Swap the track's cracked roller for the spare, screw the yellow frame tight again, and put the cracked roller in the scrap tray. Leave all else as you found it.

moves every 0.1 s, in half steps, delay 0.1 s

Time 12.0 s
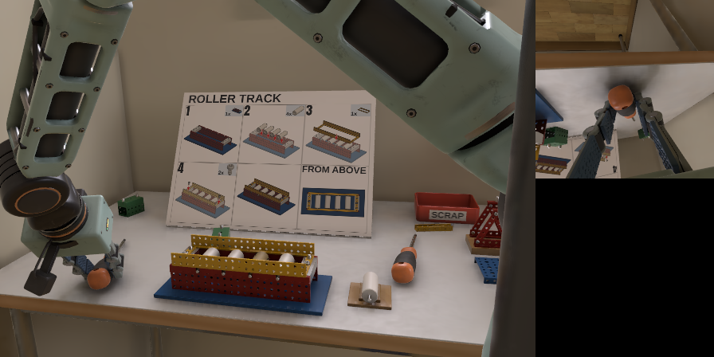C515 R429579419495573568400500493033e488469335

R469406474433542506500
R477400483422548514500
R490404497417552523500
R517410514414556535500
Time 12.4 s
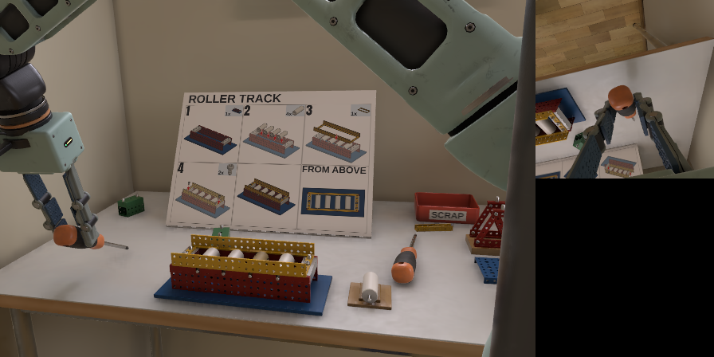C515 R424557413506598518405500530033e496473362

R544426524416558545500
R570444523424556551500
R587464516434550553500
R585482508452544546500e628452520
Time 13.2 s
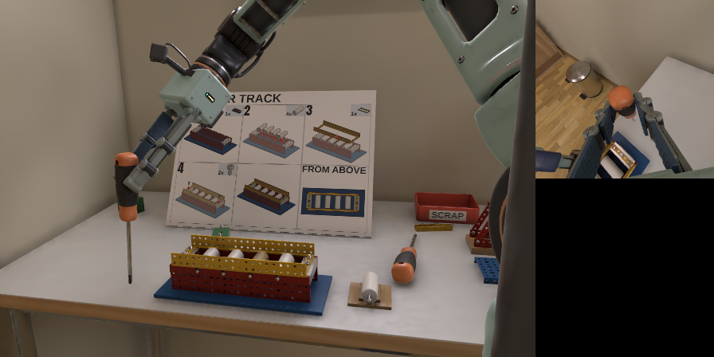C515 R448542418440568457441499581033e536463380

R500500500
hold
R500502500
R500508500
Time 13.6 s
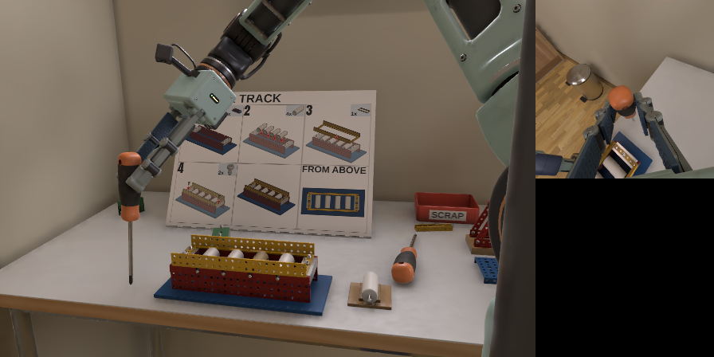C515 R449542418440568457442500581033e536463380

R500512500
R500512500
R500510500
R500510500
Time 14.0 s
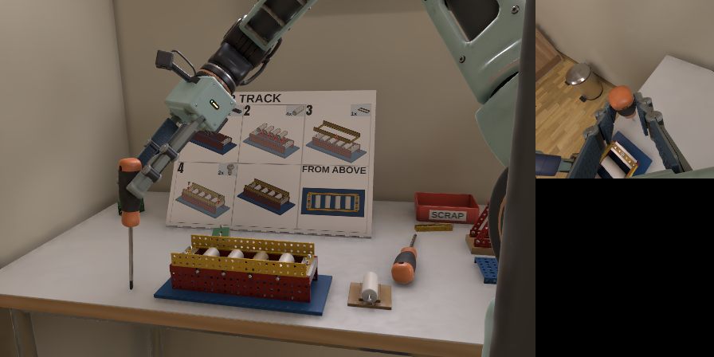C515 R449544418440568457442500581033e536463380

R500500500
hold
hold
hold
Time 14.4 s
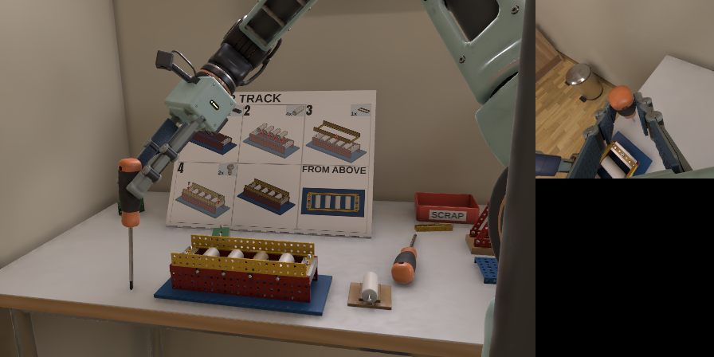C515 R449544418440568457442500581033e536463381

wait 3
R500504500
R500504500502498496500
R498504499511498483500
R497504496520500472500
R496506495524500470500
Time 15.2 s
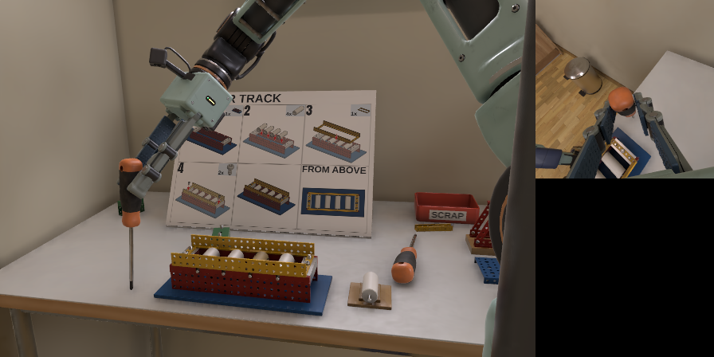C515 R449544417446574460441500581033e534463379

R498506499524500470500
R497508501524500470500
R496508500525502468500
R496508498525502468500
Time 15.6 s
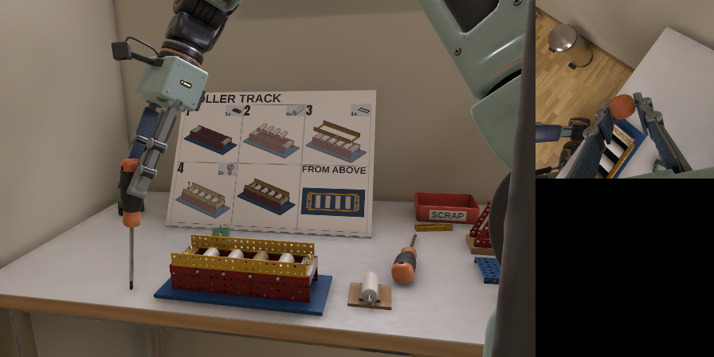C515 R448544417465590474441500581032e527459371

R496508498524500470500
R496508498524500470500
R496508498519500474500
R496508500510500485500
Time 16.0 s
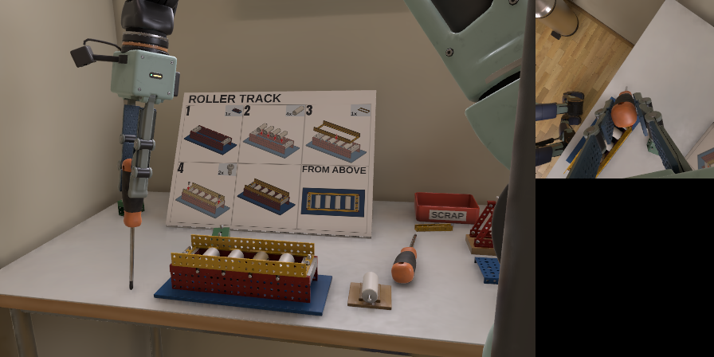C515 R447544416486598490441500581032e520458364

hold
hold
hold
R500506500501500498490
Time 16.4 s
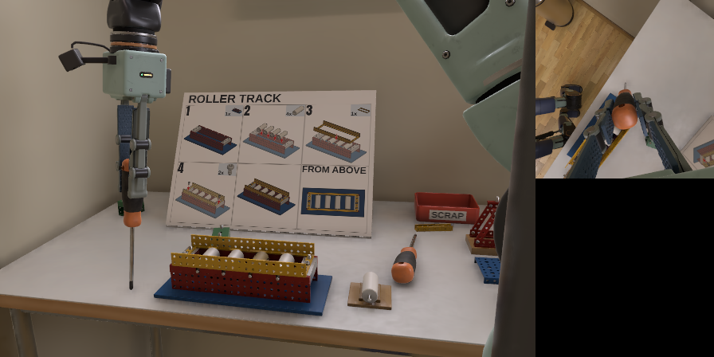C515 R447544416490599492441500581031e517458363

hold
hold
hold
R500504500
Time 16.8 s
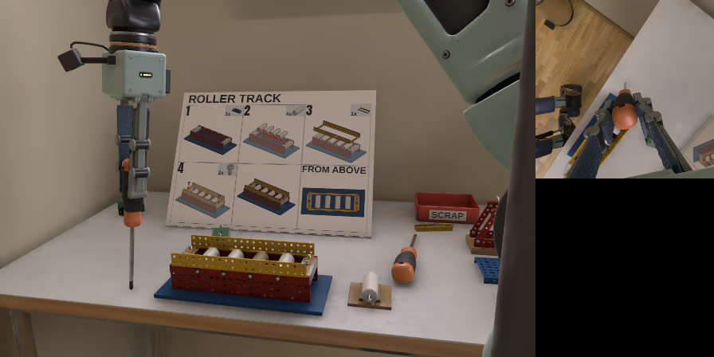C515 R447544416490599493441500581031e517458363

R500498500
R500486500
R498464499
R498448499
R500444500
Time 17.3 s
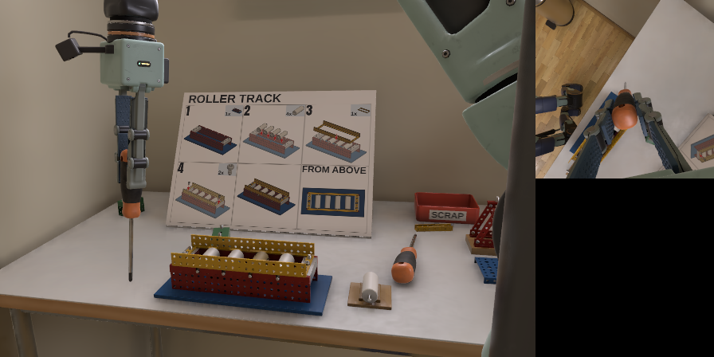C515 R447539416491599493441500581031e517458362

R500454500
R500476500
hold
R500500500
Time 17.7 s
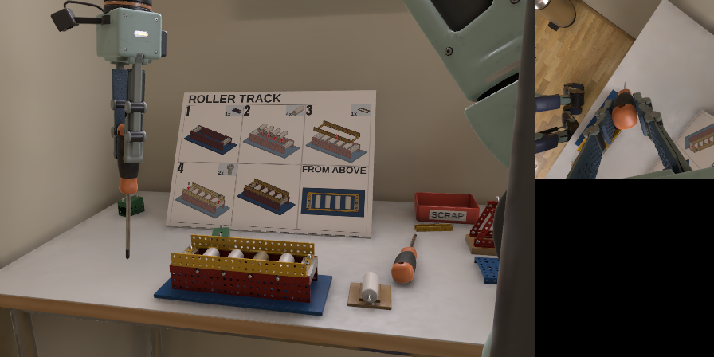C515 R447531416491599493441500581031e518457362

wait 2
Re488498484
Re478498474
Re476500473
Re477502476
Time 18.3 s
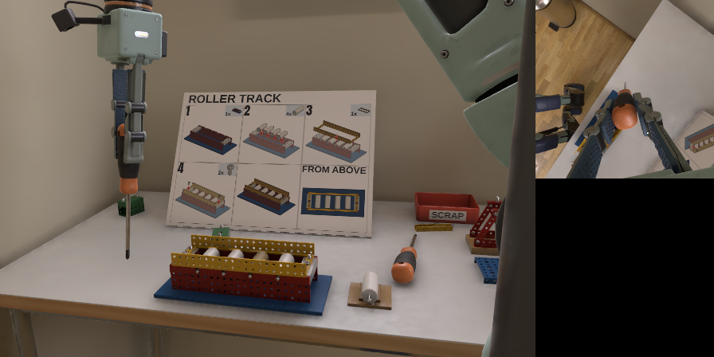C515 R447531416491599493441500581031e515457359

Re476502478
Re476504478
Re474506477
R499500502e474508477
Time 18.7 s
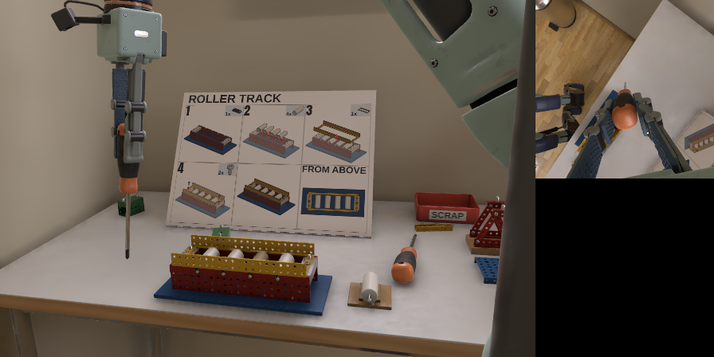C515 R447531416491599493441500581031e510457354

Re473510478
Re473510478
Re471512477
Re471514477
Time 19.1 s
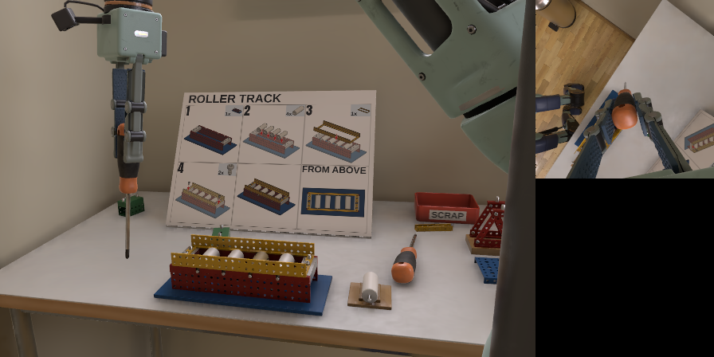C515 R447531416491599493441500581031e502460348

R499494497501508498500e477512480
R499484497501520498500e483508481
R496468495499540497500e492504486
R497450496498564495500
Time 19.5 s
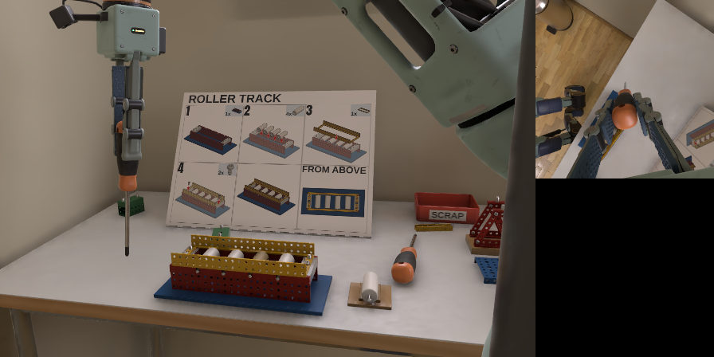C515 R447530416491599494447500585031e499461345

R500444491498578492500
R506446489499586493500
R517456489498588495500e500492475
R529468489499588497500e504488468
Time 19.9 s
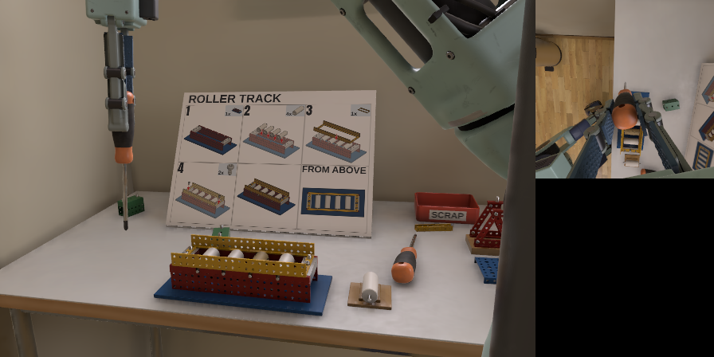C515 R447518414493600498501503600031e499461342

R540480486499590497500e511484460
R552490485499588497500e513482455
R559496484499590497500e515480451
R562498484501590498500e515482451
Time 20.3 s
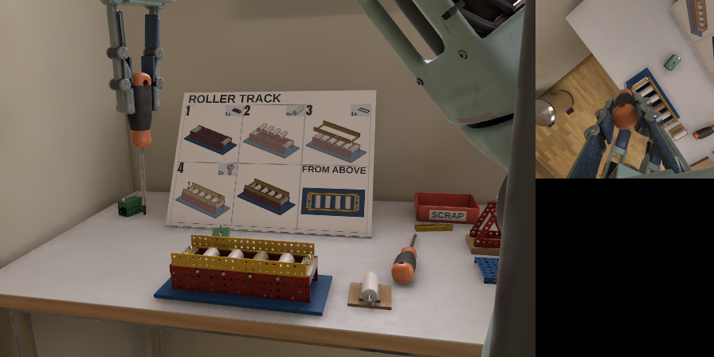C515 R456513411494600501564503577031e501457333

R563498485501590498500e514488450
R562498484503590499500e510494453
R562500484503590499500e504498452
R562500484504590502500e497504452
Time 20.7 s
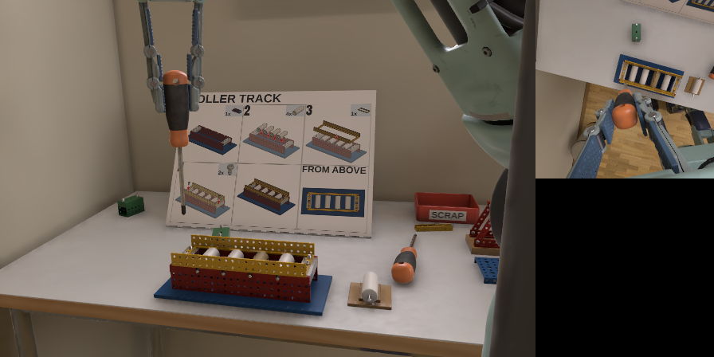C515 R470513408496600506598502518031e504454322

R562500486503590504500e488510455
R562500486503588504500e480518457
R562500484504588505500e472526459
R562500484504588505500
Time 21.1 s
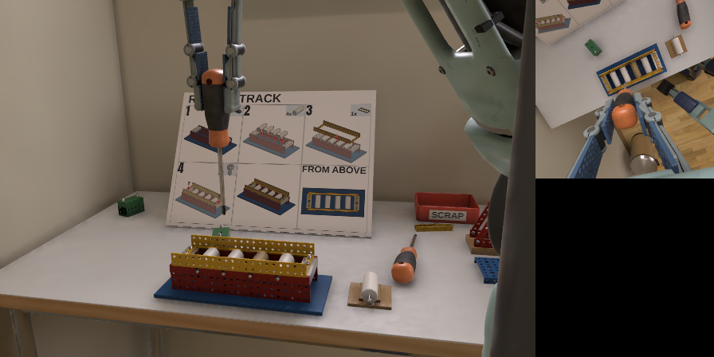C515 R484514405499599510587506451031e503456312

R562500484506588506500
R562502484506588506500
R562506486504588509500
R566516493501588510500
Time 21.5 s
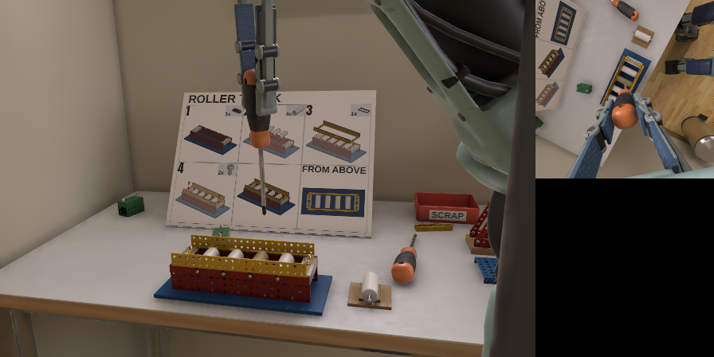C515 R497514401501599515536513408031e495463304

R557536504493574508500
R539560521483546506500
R523564529479522505500
R510546524486506504500
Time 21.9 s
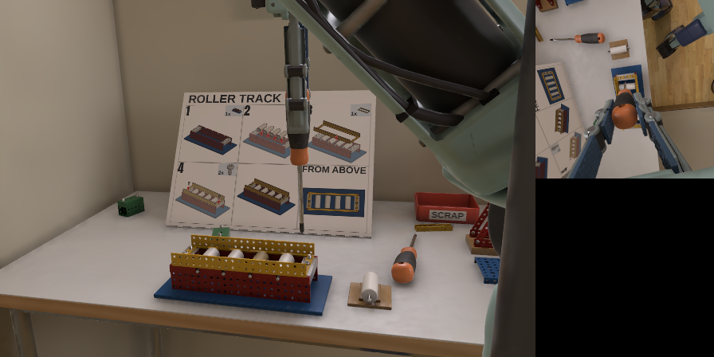C515 R510524402501600506482506402031e488468315

R502526513494500503500
R500510504
hold
hold
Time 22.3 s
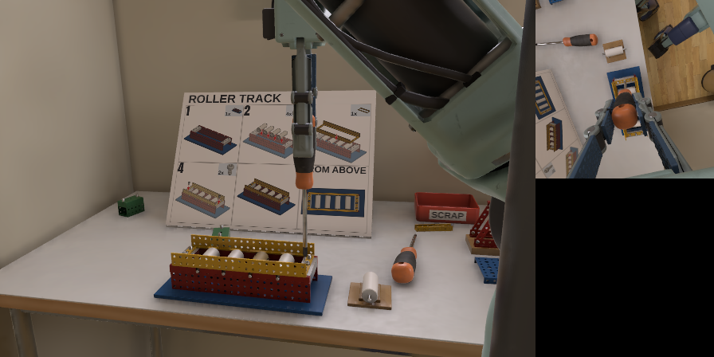C515 R511529405499600501480500402031e488467319

hold
Re510490499
Re532468492
Re550454489
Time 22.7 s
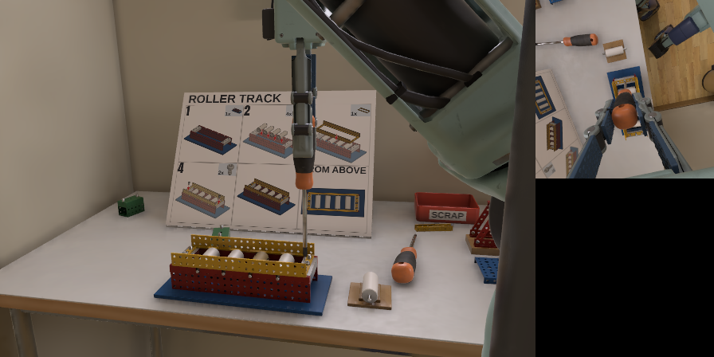C515 R510529405499600501480501402031e489466319

Re559450489
R501500498500500500500e562452491
Re562458495
R500498500e564460499
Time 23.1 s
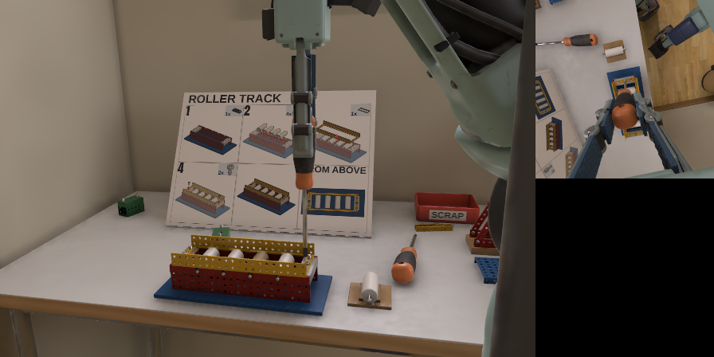C515 R511529405500600500481500402031e501456316

Re558468502
hold
hold
R500500500
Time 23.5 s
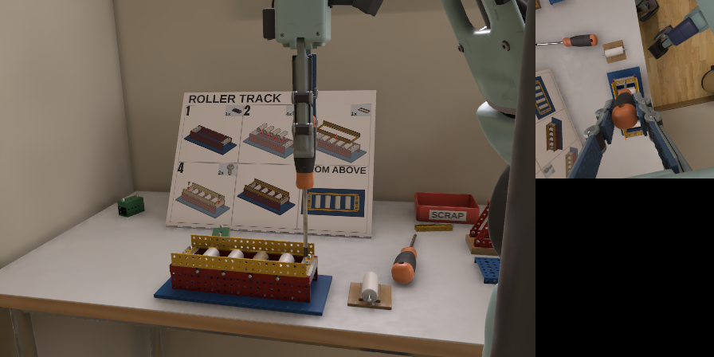C515 R511529405499600501481501402031e512450316

R502502501
R501506503498500499500
R501510503
R501510503
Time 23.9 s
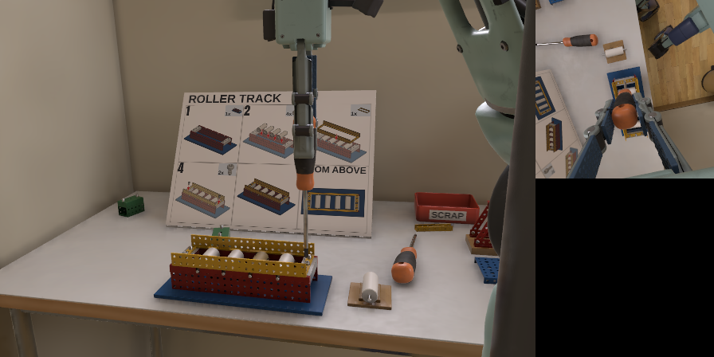C515 R511530405500600500481500402031e512450318

R500510500
R500510500
R500512500
R500500500
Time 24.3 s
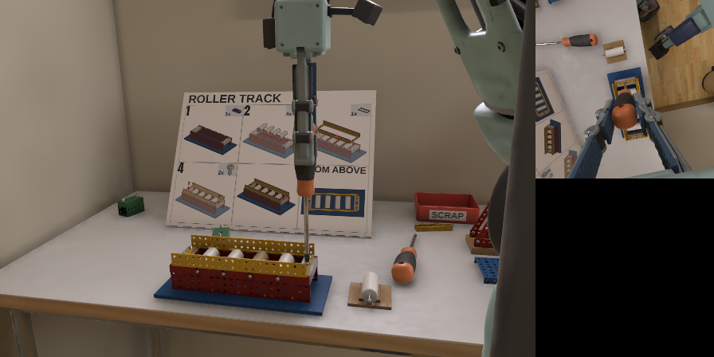C515 R511532405500600500481500402031e511450318

hold
hold
hold
hold
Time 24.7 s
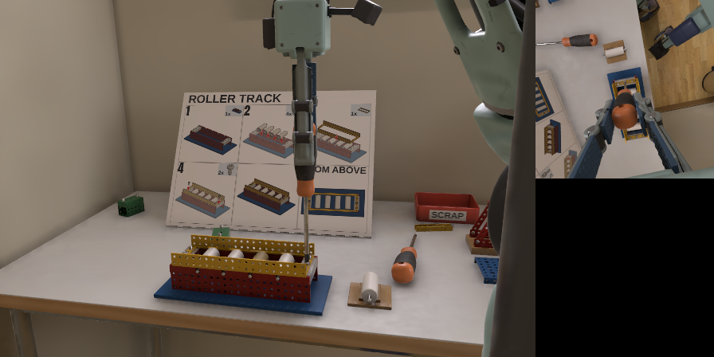C515 R511532405500600500481500402031e511450318

hold
hold
hold
R500504500
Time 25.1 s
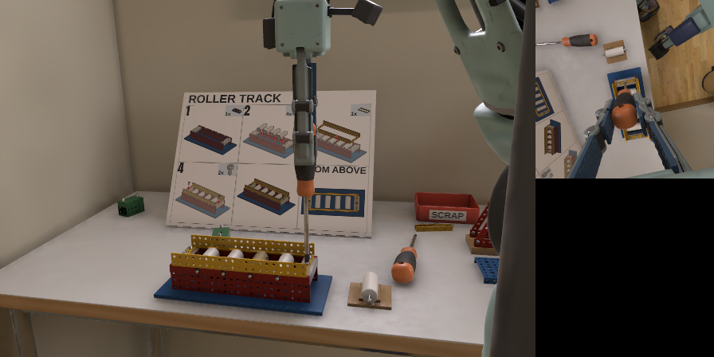C515 R511532405500600500481500402031e511450318

R500508500500492500500
R500510500500452500500
R498510499500408500500
R500510500500388500500
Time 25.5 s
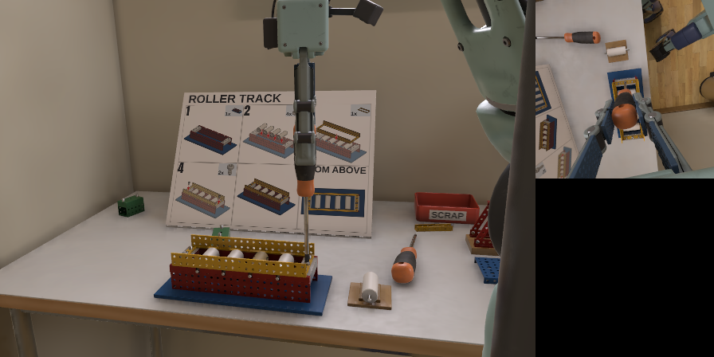C515 R511532405500600500496500400031e514449318

R500510500498384499500
R498510499497386501500e597474531
R499510497497386501500e599478536
R500510496497386501500
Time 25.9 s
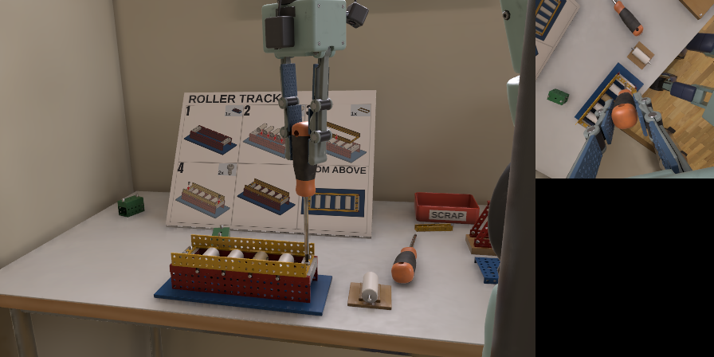C515 R510532406501600501580500440031e538441325

R500510496497386501500
R502510496497386501500
R502510496497386501500
R503510495497386501500
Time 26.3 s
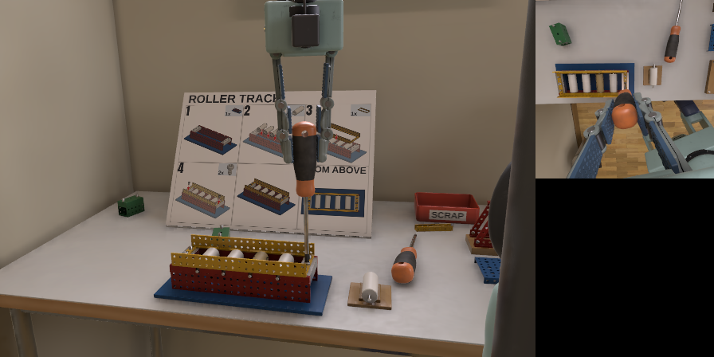C515 R510531406500600501599500511031e547440329

R503510495498384499500
R503510495498384499500
R504510497499386497500
R504510497499386497500
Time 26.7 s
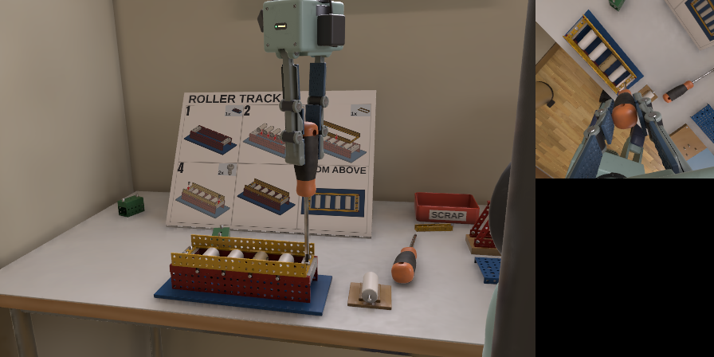C515 R510531405499600500556500583031e550440329

R504510497499386497500
R503510499499386497500
R503510499499386497500
R503510499499386497500
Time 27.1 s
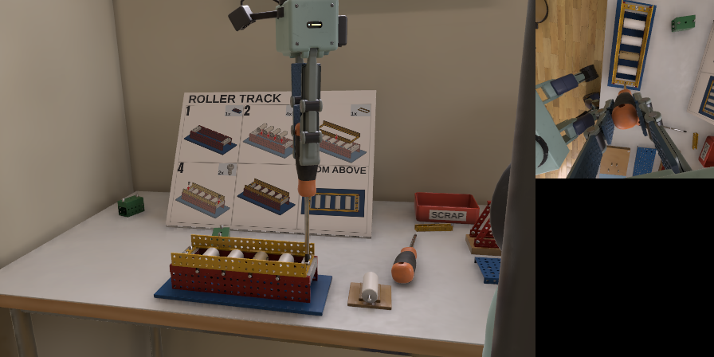C515 R511531405499600500474500596031e549440329

R503510499499386497500
R502510501498386499500
R502508501498394499500
R501500498501434498500
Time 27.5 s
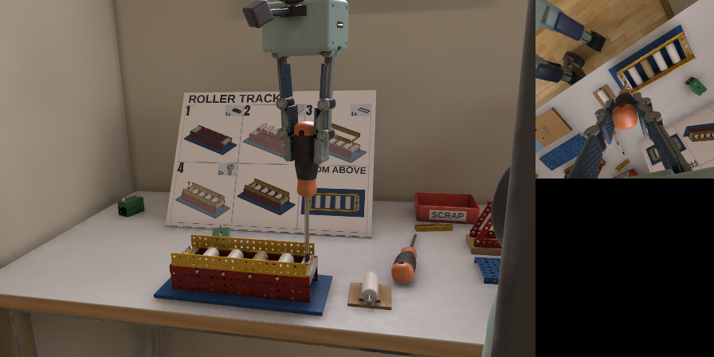C515 R511531405500600500406500533031e548440329

R501490498501486498500
R503488499500544500500
R500494500500590500500
R500500500500606500500
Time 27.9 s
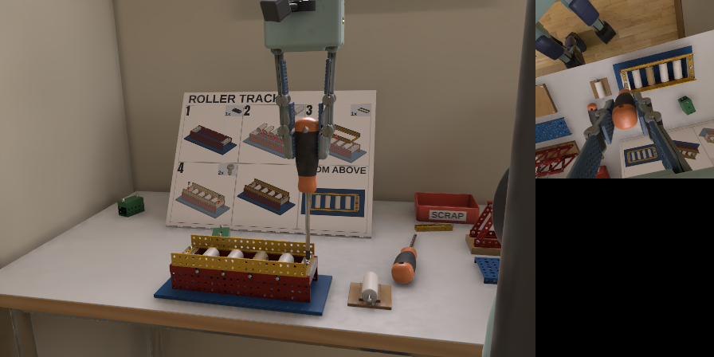C515 R511530405500600500408500539031e551440329

R498500499500610500500
R498500499500614500500
R500500500500614500500
R500500500500612500500
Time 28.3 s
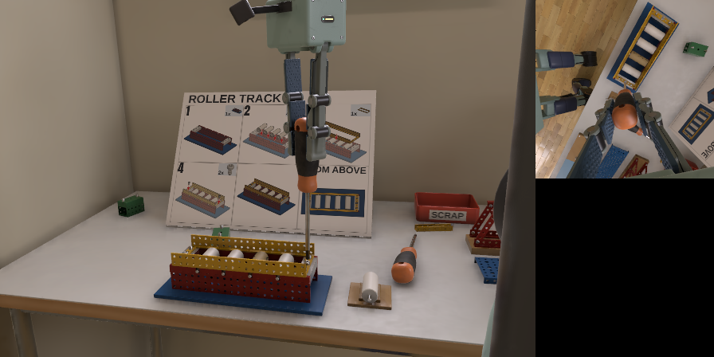C515 R511530405500600500459500591031e550440329

R500498500500612500500
R498498499500612500500
R498500499500614500500
R500500500500612500500
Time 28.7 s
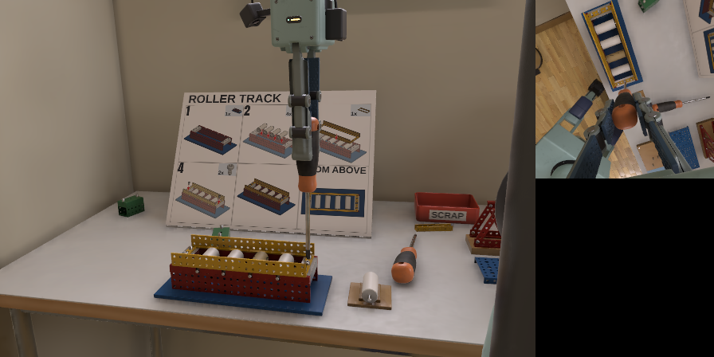C515 R511530405500600500543500590031e550440329

R499500502500614500500
R499500502500612500500
R500500500500612500500
R500500500500614500500
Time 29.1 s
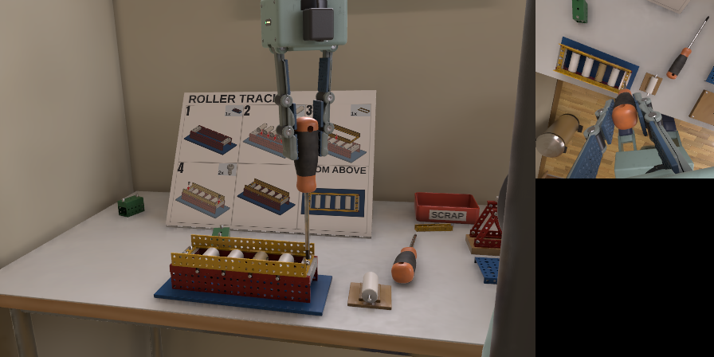C515 R510530405500600500596500526031e550440329

R500500500500612500500
R500500500500614500500
R502500501502614501500
R500500500502612501500
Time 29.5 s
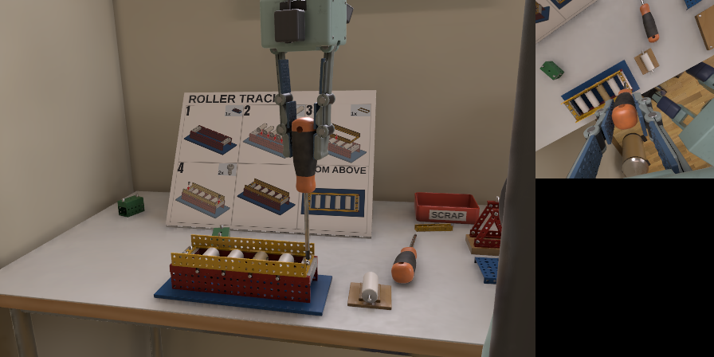C515 R510530405500600500582500443031e549440329

R500498500500612500500
R502498501500612500500
R502500501501604498500
R500500500500566500500
